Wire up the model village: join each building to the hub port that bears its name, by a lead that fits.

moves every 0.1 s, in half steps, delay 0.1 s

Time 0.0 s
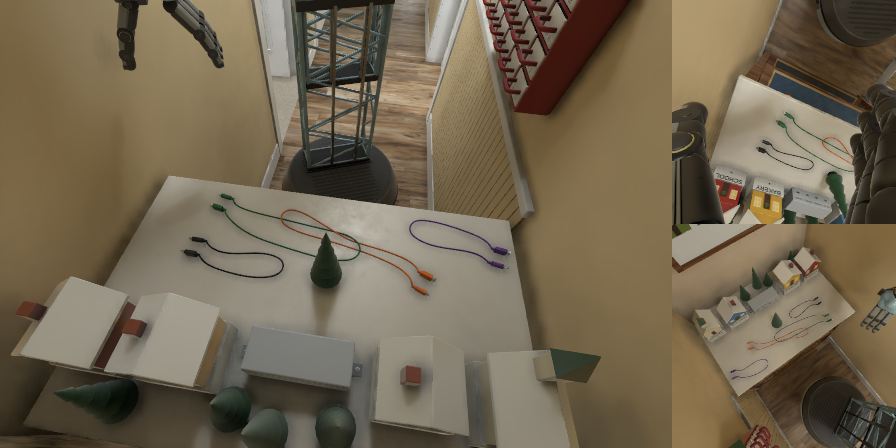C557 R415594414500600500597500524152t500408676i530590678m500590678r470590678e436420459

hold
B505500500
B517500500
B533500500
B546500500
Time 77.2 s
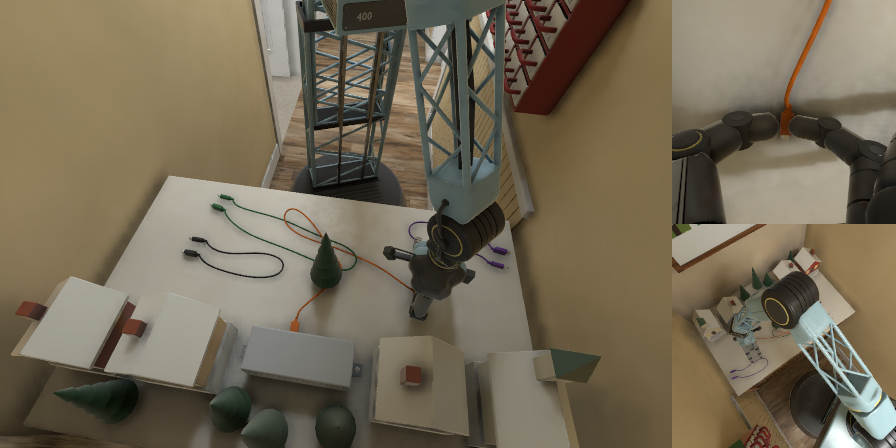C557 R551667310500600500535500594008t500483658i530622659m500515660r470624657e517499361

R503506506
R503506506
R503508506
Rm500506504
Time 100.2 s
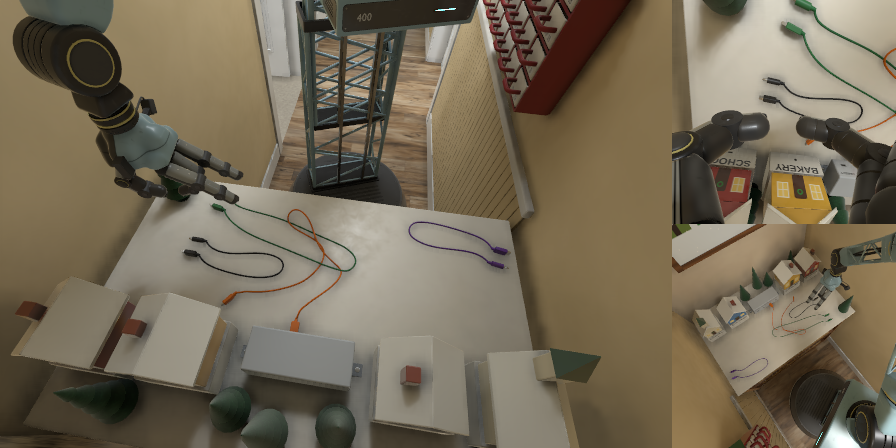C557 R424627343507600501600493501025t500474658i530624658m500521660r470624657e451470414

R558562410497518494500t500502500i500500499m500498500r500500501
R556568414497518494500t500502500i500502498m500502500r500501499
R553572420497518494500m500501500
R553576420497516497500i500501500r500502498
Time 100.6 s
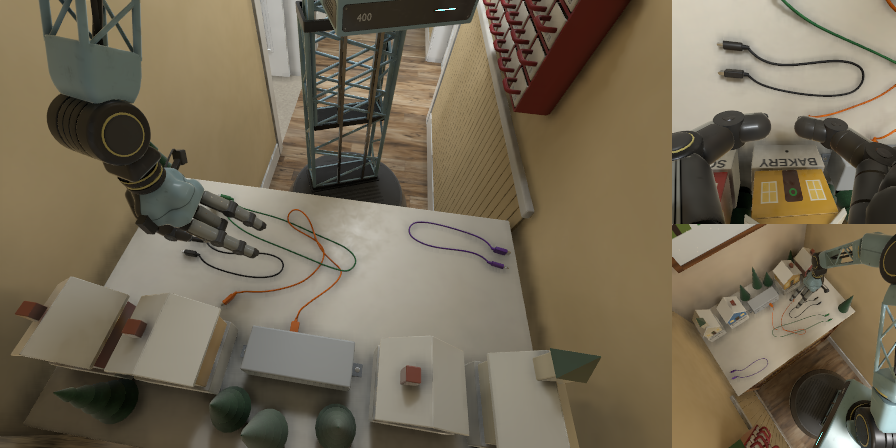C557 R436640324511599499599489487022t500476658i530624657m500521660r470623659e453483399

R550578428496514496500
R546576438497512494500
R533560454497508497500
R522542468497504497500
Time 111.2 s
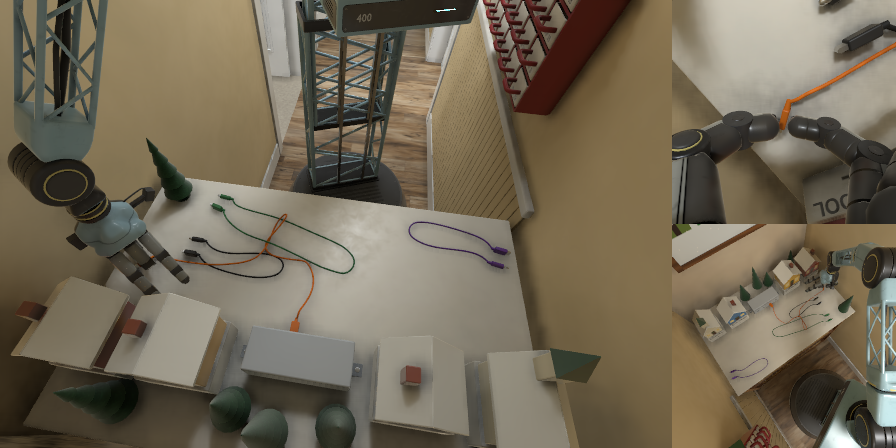C557 R393663329500600500573500432006t500484657i530625657m500513660r470625657e444509391

R500512503t500503500m500495500
R501508499t500504500m500495500
Rt500504500
Rt500504500
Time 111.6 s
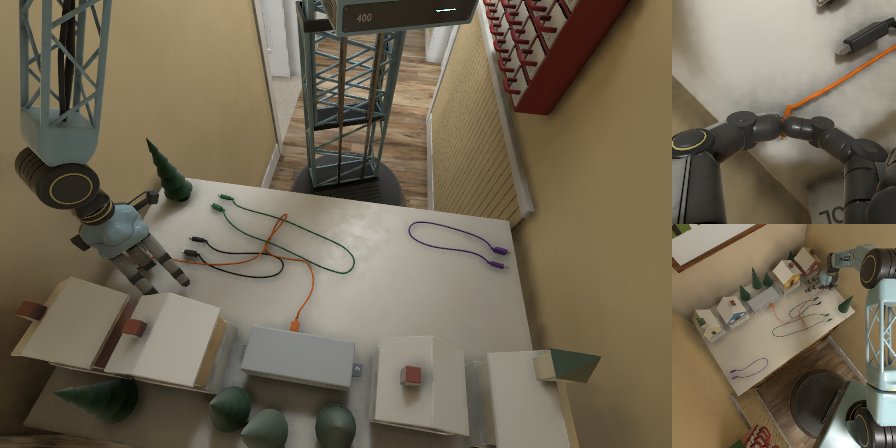C557 R394665329500600500572500431000t500487658i530625657m500508660r470625657e443510390

Rt500500499i500499501r500499501
Rt500500499i500498502m500498499r500498502
Ri500497503
R499500501i500498502
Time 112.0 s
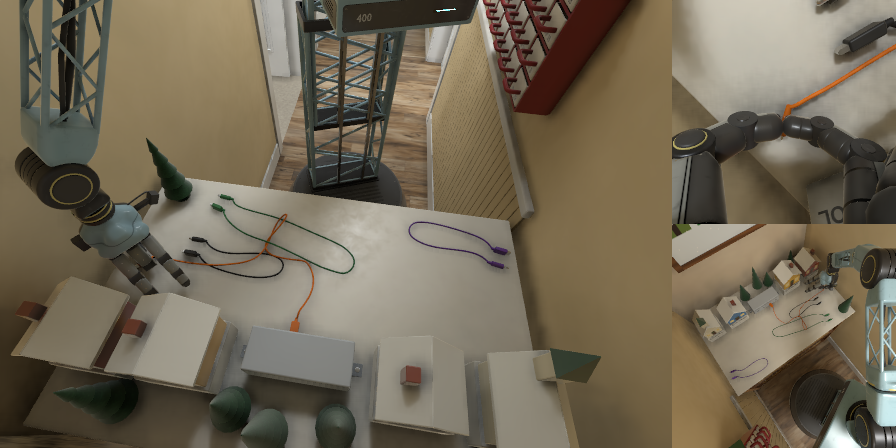C557 R394665329500600500572500431000t500487658i530624658m500508660r470624658e444510390

Rr500499501
R499498501r500499501
hold
hold
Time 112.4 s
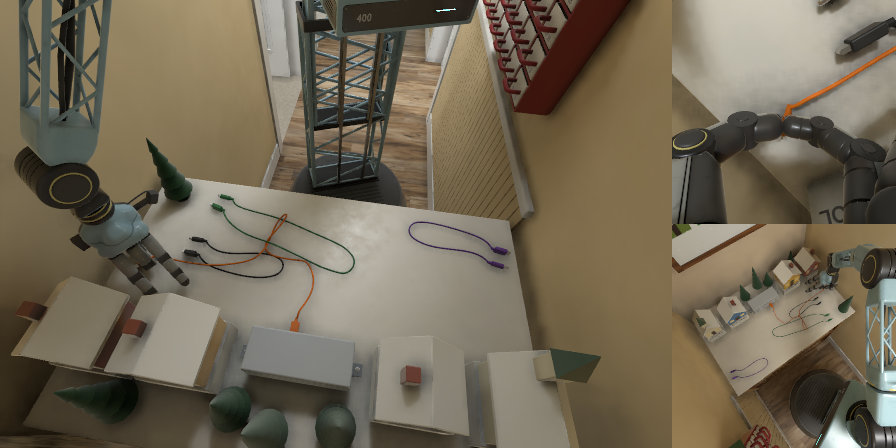C557 R393665329500600500572500431000t500487658i530622659m500508660r470623659e443510390

R500500500
hold
R499498499
hold
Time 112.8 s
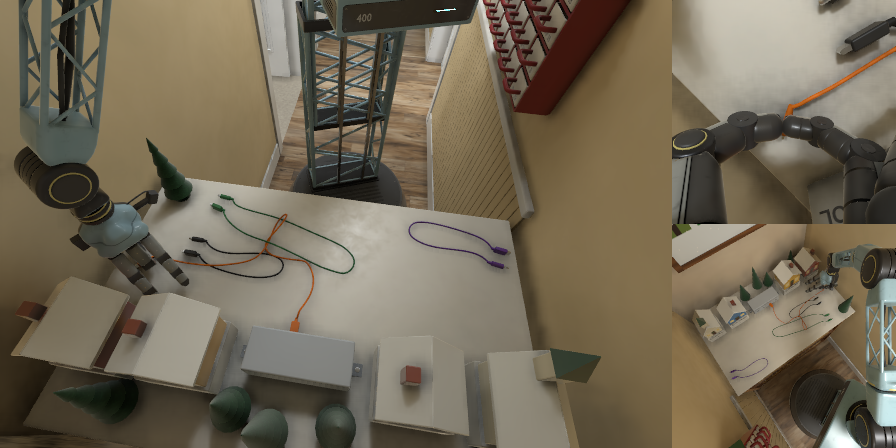C557 R393665329500600500572500431000t500487658i530622659m500508660r470622659e443510390

R500498497
hold
hold
hold
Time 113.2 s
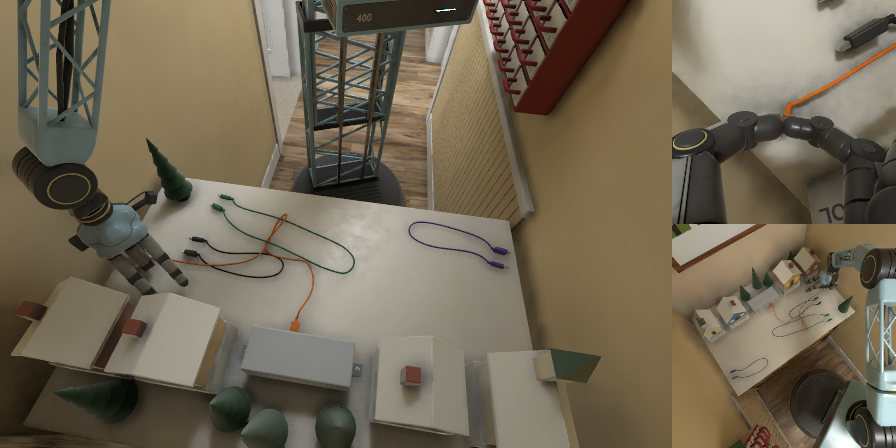C557 R393665329500600500572500431000t500487658i530622659m500508660r470622659e443510390

R500504500
R500508500
R500510500
R500508500
hold
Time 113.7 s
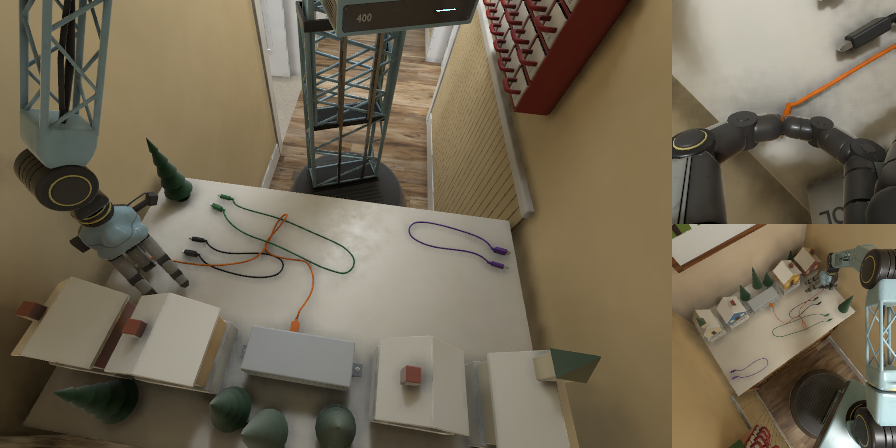C557 R393666329500600500572500431000t500487658i530622659m500507659r470622659e443511390

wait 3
R500504500
R503504497
R506504494
R507504493
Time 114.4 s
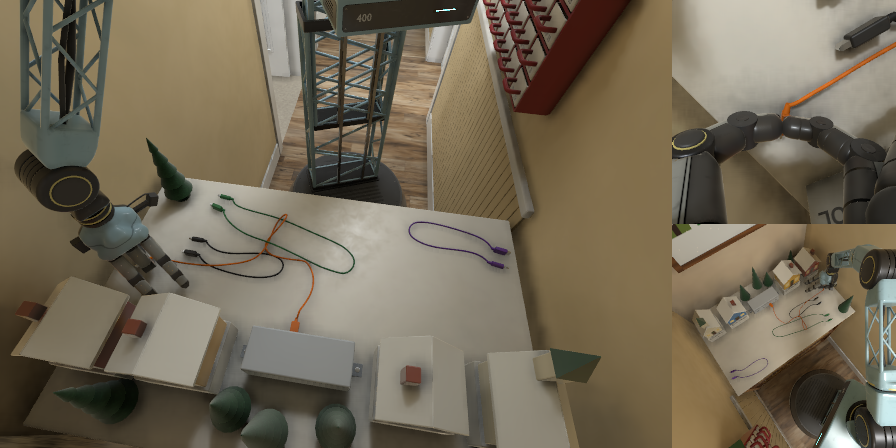C557 R393666328500600500572500431000t500487658i530622659m500507659r470622659e443511389

R507504493
R507506493
R507506493
R507506493
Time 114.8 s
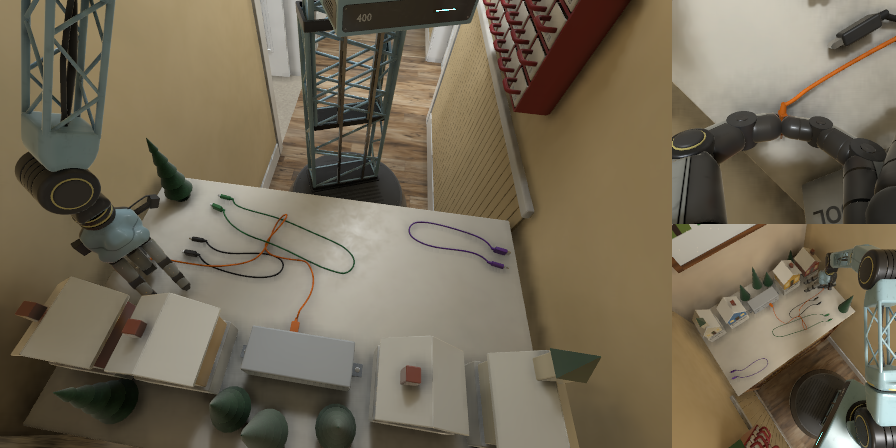C557 R394666327500600500572500431000t500486658i530622659m500507659r470622659e444512389

R506508494
R503510497
R500510500
hold
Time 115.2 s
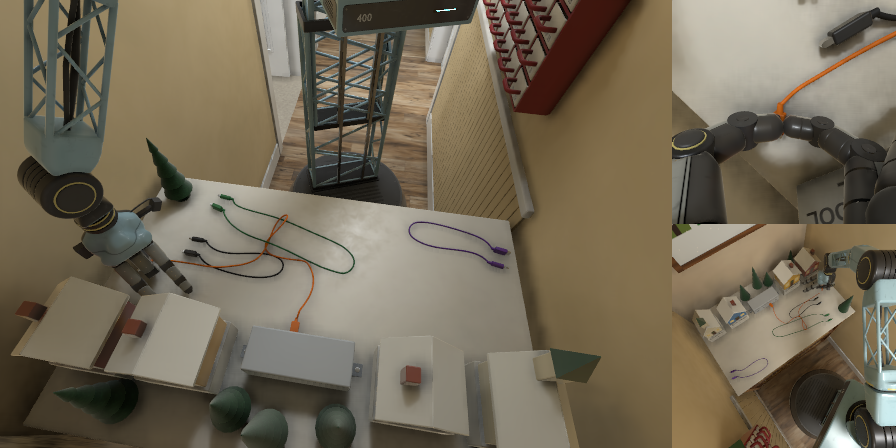C557 R396666326500600500572500431000t500487657i530622659m500508660r470622659e445512388

R500506503
R500506503
hold
Rt500500501
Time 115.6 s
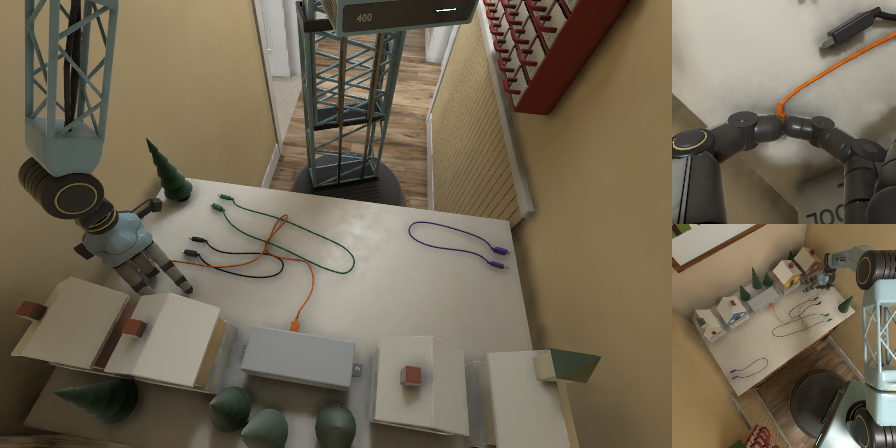C557 R396667326500600500572500431000t500488657i530622659m500509660r470622659e445512388

R501506499501498501500t500499501m500499499
R501506496503496503500t500498501i500501498m500502499r500501498
R501506496504496504500t500497501i500502498m500504500r500502498
R503506497504498504500i500503497r500503497
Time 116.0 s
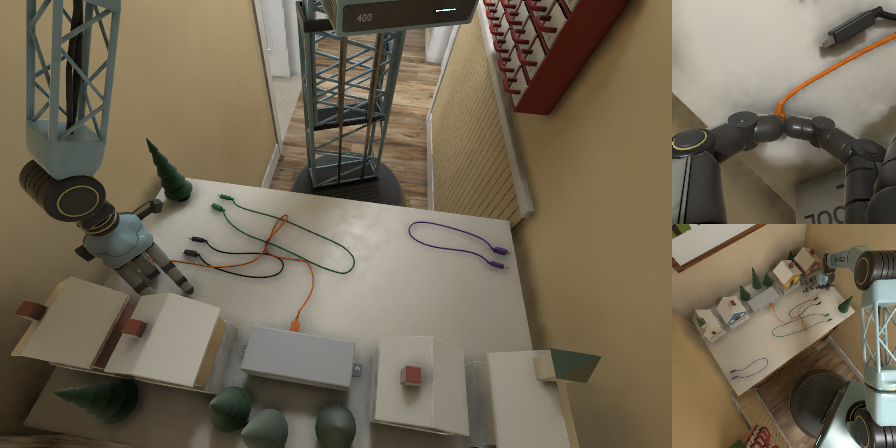C557 R396667325498600501573502432000t500488656i530621660m500510660r470621660e446513387

R501504499t500496502i500503497r500503497
Ri500505496r500505496
Rt500497503
R500504503t500497503i500504496r500504496
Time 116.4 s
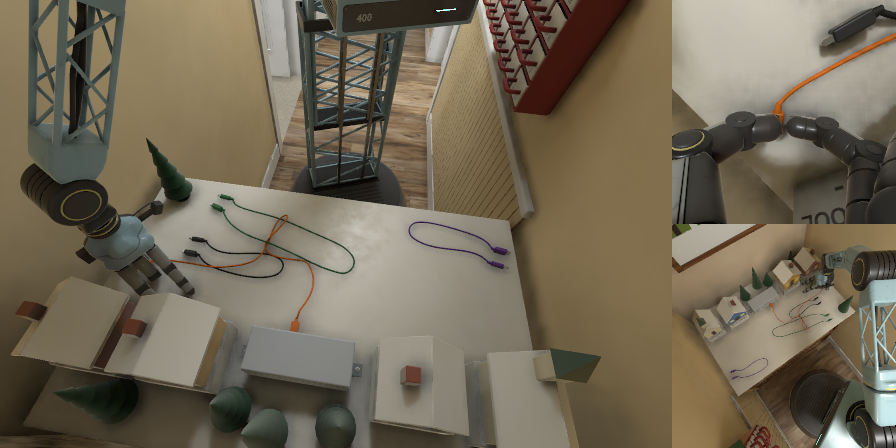C557 R396667325497600503574504432003t500486656i530623659m500512660r470623659e448513385

Rt500497503i500501499r500501499
Rt500497503
hold
Rt500496503
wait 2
Rt500496504
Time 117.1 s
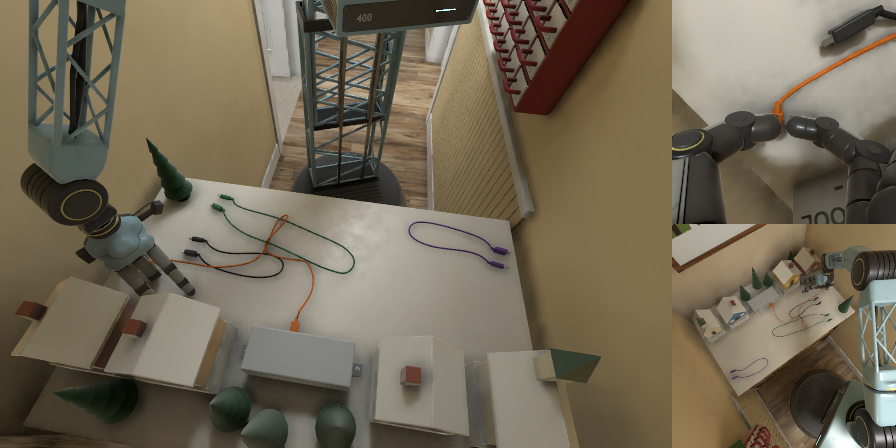C557 R396667325497600502574504433004t500485657i530625657m500513660r470625657e448513385

hold
hold
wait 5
Rt500494504m500502500
R500506506
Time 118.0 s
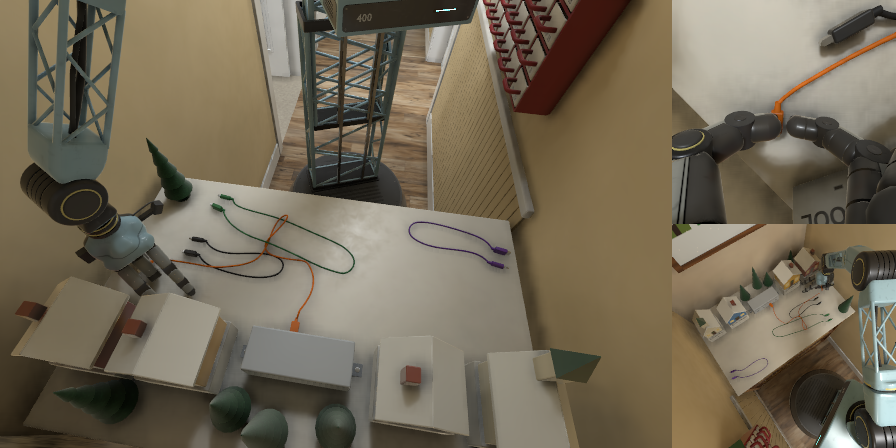C557 R396667325497600503574504433004t500485658i530625657m500513660r470625657e448513385

R499506507500498500500
R497508508
R497508508t500494503
R496506510
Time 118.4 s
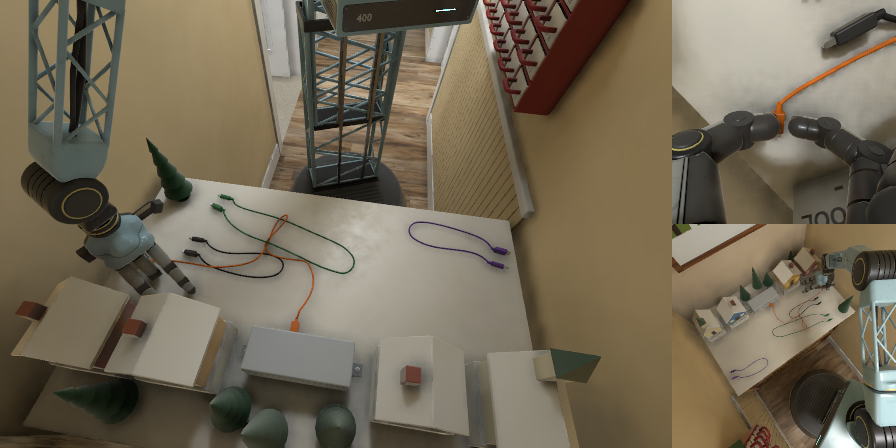C557 R396667325496600502574504433007t500484658i530625657m500514660r470625657e448513385

R496506510
R497506508
R500506503499498499500
R499502501t500503499
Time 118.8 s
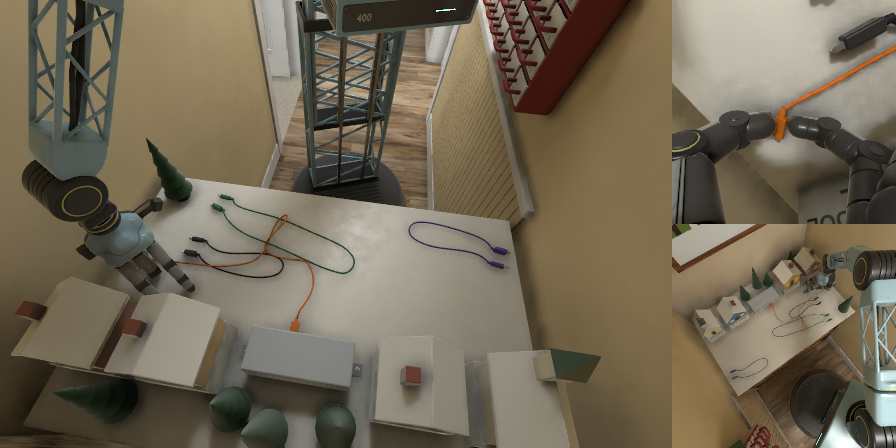C557 R395667327497600503574504433012t500479660i530625657m500514660r470625657e447513386

R499502501497498497500t500504498
R500504500497498494500
Rt500503498
R501500499499500499500
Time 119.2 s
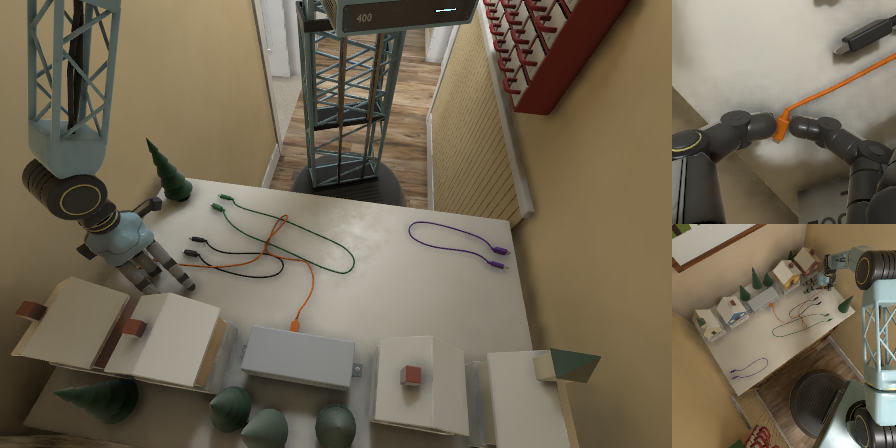C557 R395668327499600501575502434010t500481659i530625657m500515660r470625657e445513388

Rt500502498
hold
Rt500502499
hold
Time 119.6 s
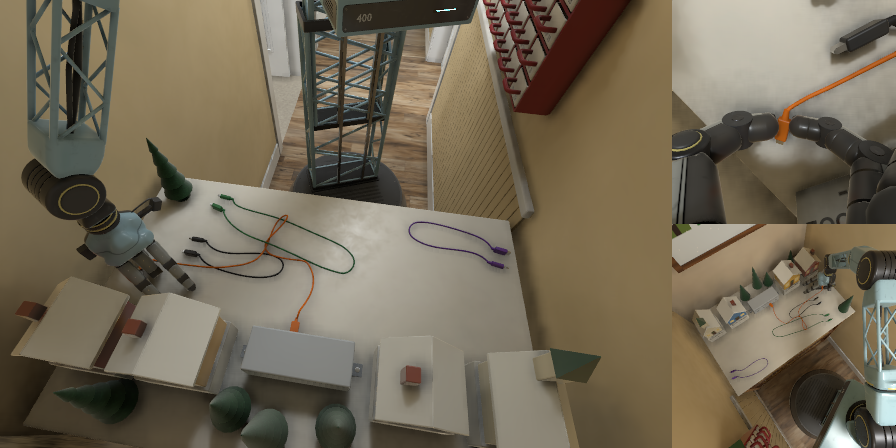C557 R395668327499600500575501434009t500483658i530625657m500515660r470625657e444513388

hold
R499502499496502501500t500499499m500501499
R499504496491502503500t500499500
R500504497486502505500t500498500m500501499
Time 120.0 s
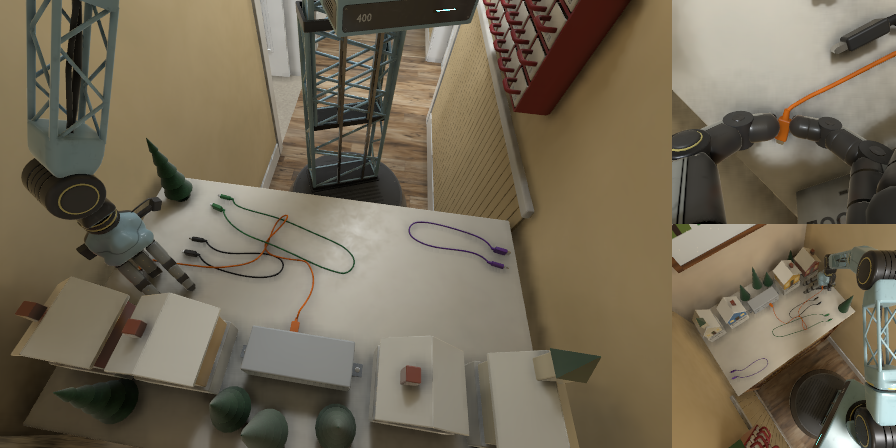C557 R395668326499600499575500434009t500483657i530625657m500515660r470625657e444513388

R503502500483502508500
R504500501482502510500
R504500501483502508500t500499501
R501500501483502508500t500499501m500500501
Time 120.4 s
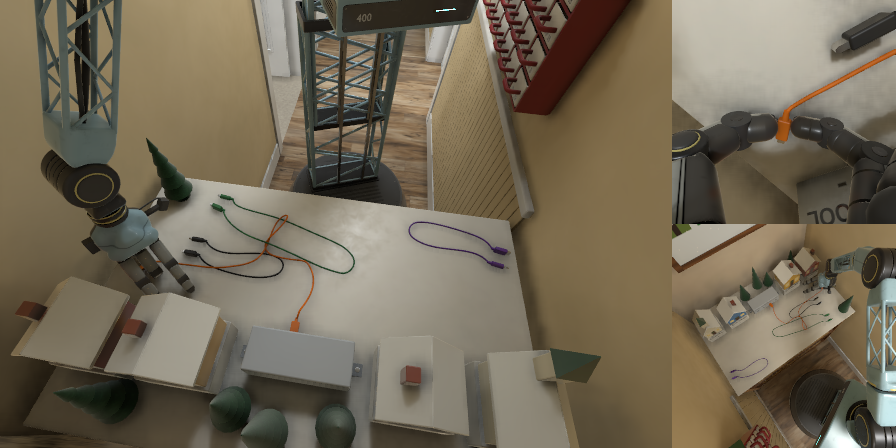C557 R395669326494599489574497433011t500482657i530625657m500516659r470625657e443509391

R500502503484502510500
R500502503490500507500
hold
Rt500498502
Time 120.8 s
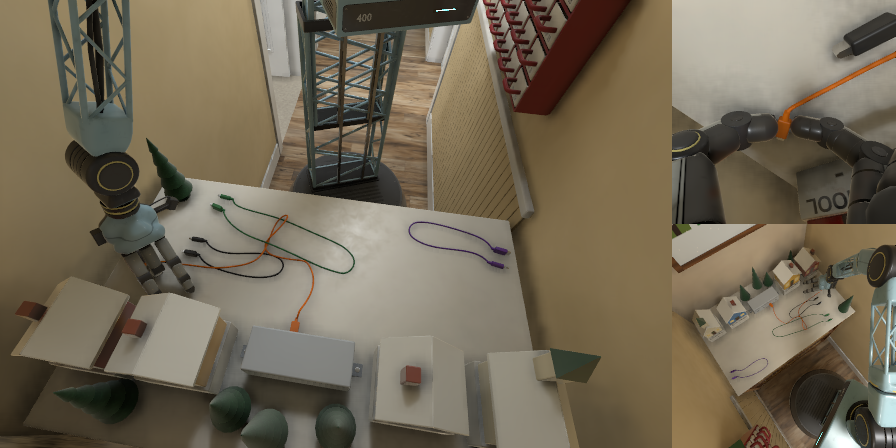C557 R395668326488597479574495433011t500482657i530625657m500517660r470625657e442506393

hold
R500502500500502500500
R499504499501504501500
R497504497503506503500
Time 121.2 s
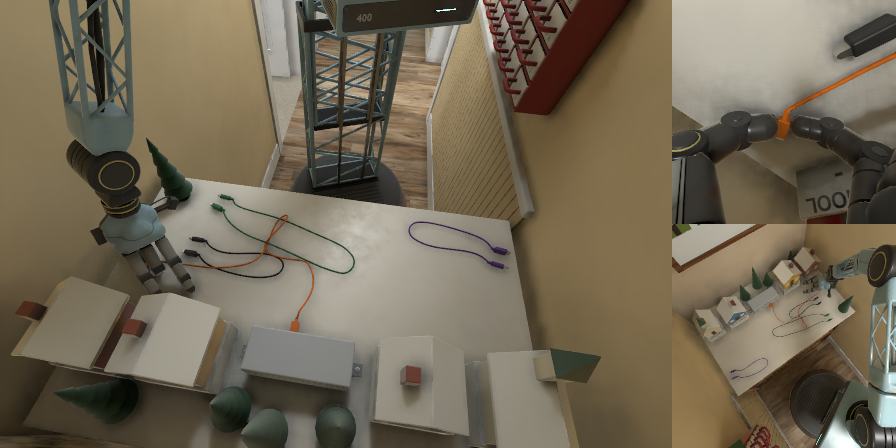C557 R395668326487597479573495432011t500482657i530625657m500517660r470625657e442505393

R497504497503504503500t500498503
hold
hold
Rt500500502m500498500
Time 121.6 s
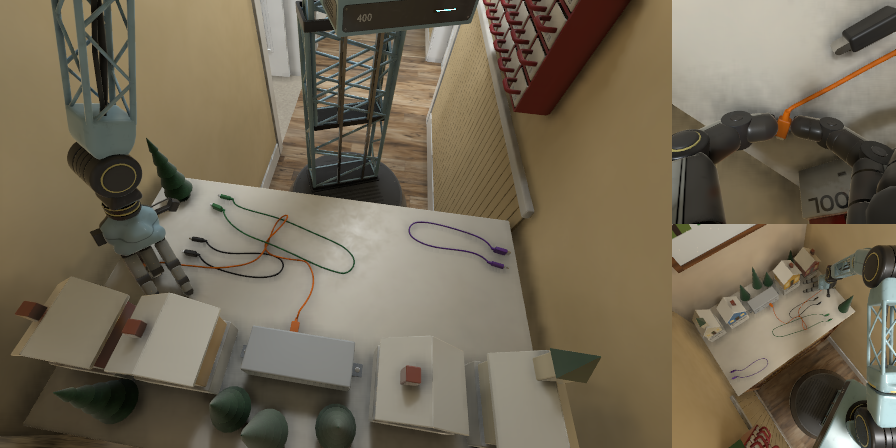C557 R395668326485597480572497430011t500482657i530625657m500516660r470625657e445505391

R500504500t500504501m500495500
Rm500499500
R500506500500500500500t500501499i500499501m500497498r500499501
R501506499t500503497i500495504m500491494r500495504
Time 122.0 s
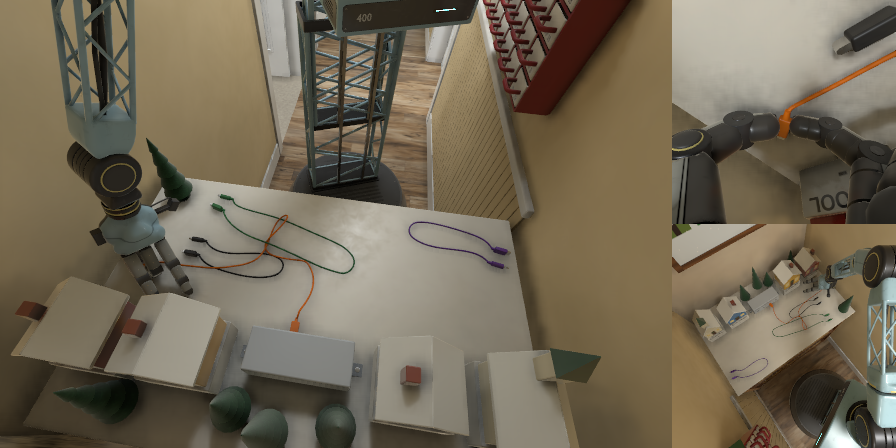C557 R394668326485597480571497430008t500484658i530625657m500516661r470625657e445505391

Rt500506495i500493506m500485491r500493506
Rt500507496i500493506r500493506
R500500500t500505498i500492506m500491496r500492506
R500496500t500503499i500492506m500496499r500492506
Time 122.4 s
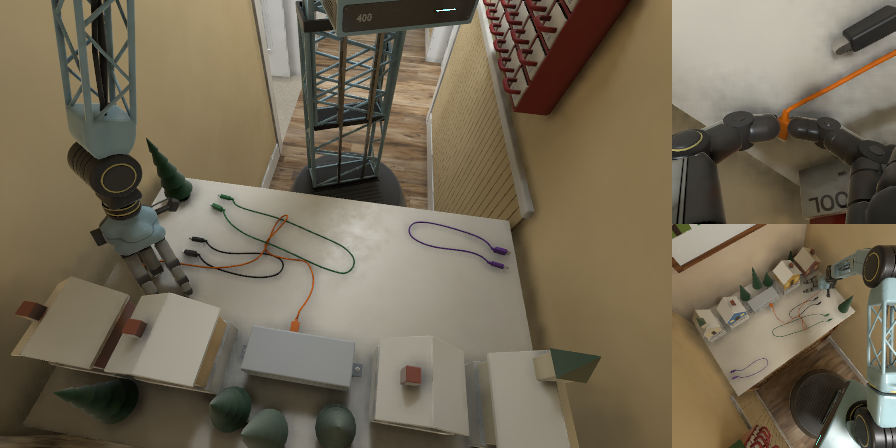C557 R394668326485597480571497430006t500484657i530622660m500513658r470619662e445505391

R500490500i500492506m500496499r500493505
R500486500t500506497i500492506m500495499r500494504
R499482499i500492505m500494498
R500482497t500507497i500492505m500493498r500496503
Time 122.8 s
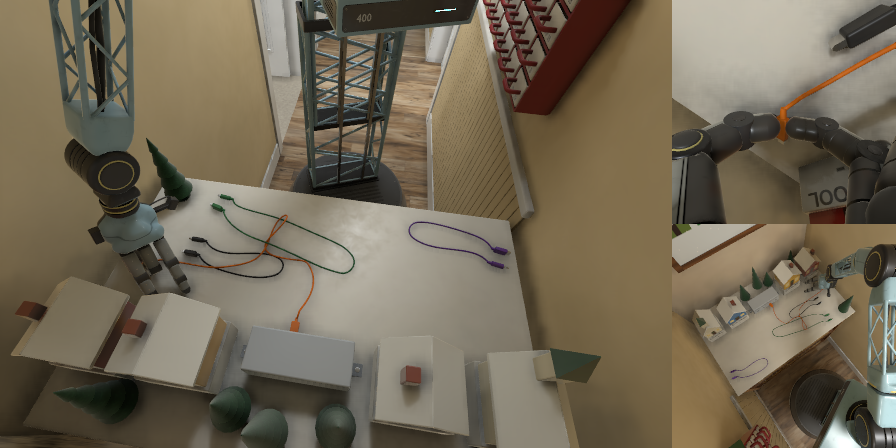C557 R395666326485597480571496430004t500484657i530614666m500512658r470610668e445504391

R499486499t500504498i500492505m500496500r500494504
Ri500492505
Rt500505497i500492504r500497501
Ri500494503r500499500
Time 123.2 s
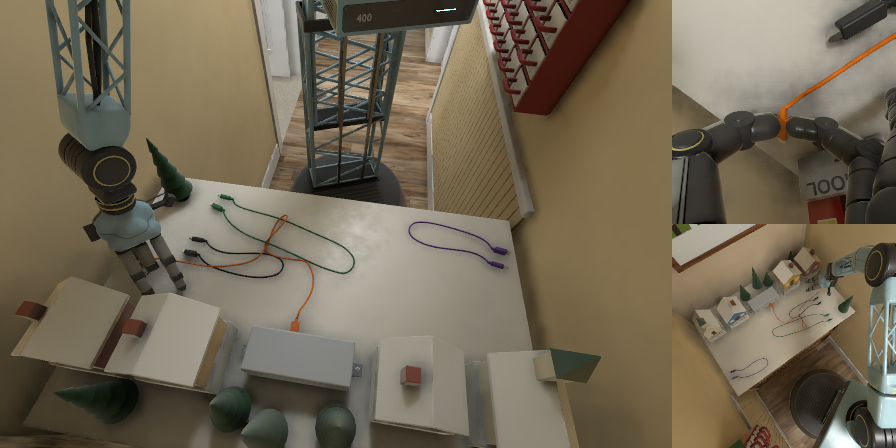C557 R394664325485597480571497430004t500484658i530604672m500512659r470604672e446502392

R501502499i500495502r500498501
R501510501501500499500i500496502r500495502
R501520501503500497500
R499520501504500496500t500505496r500496502
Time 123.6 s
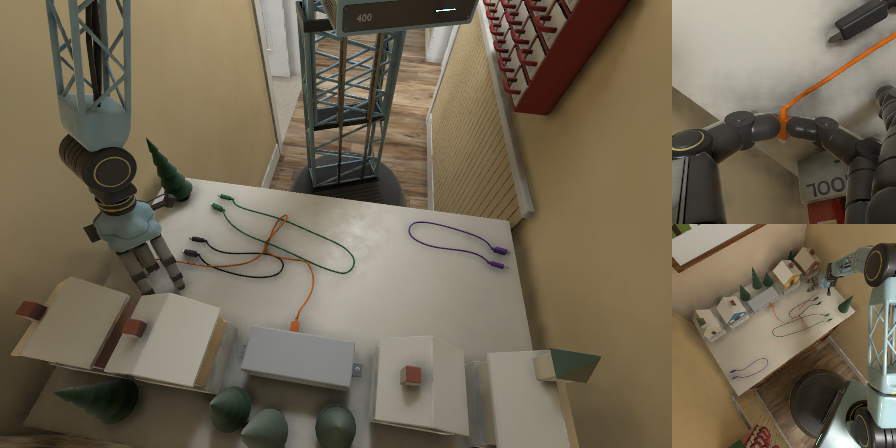C557 R394664325485597481571497430004t500485658i530597675m500512659r470602673e446503391

R500520500t500504497i500497501r500498501
R503518500504500501500t500501499i500498501m500499499r500501500
Rt500499500i500498501m500501500r500502499
hold
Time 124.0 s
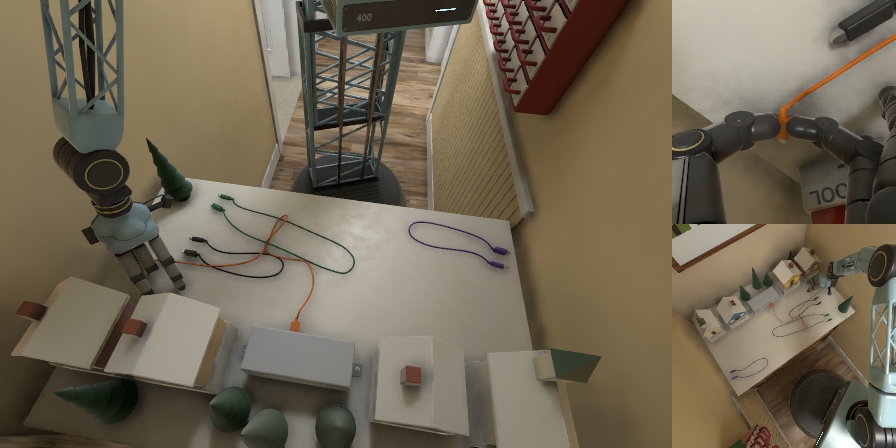C557 R394666326490598481571494430004t500484658i530600674m500512659r470597675e442505394

Rt500499500m500501500
Rt500498500m500502500
Rt500496500m500503500
Rt500496500i500497502m500504500
